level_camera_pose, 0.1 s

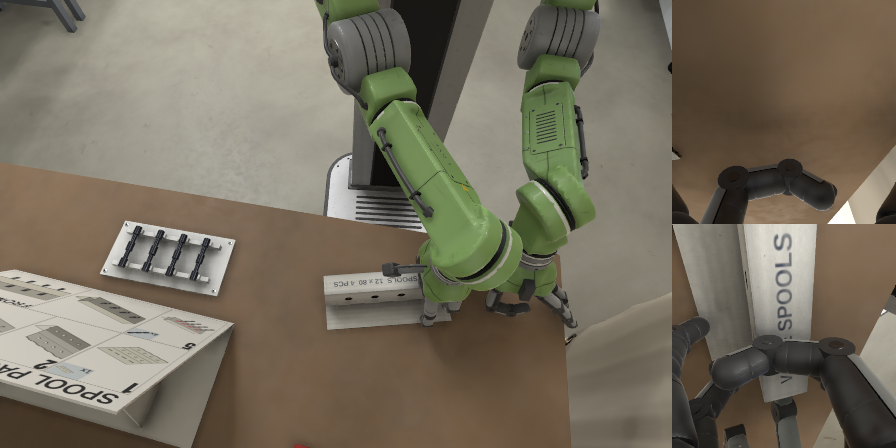R 152 654 228, 3 98 19, -7 -19 98, 22, tips 19 -63 147, 18 -25 94, -18 20 148, -18 -29 148. L 276 693 186, 2 96 -28, 99 -6 -15, 126, tips 18 99 131, 18 -112 119, -18 22 97, -18 103 128. Base. Camera 692, -1 89 45, 100 1 0
R538664307503598519493481598022t500500500i500500500m500500500r500500500 L569673296502596472599494485126t500500500i500500500m500500500r500500500 B500500500

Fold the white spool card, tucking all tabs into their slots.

R538663307502598519493481598022i500500501m500491497r500507499 L570677297510595471598486486126i500516516
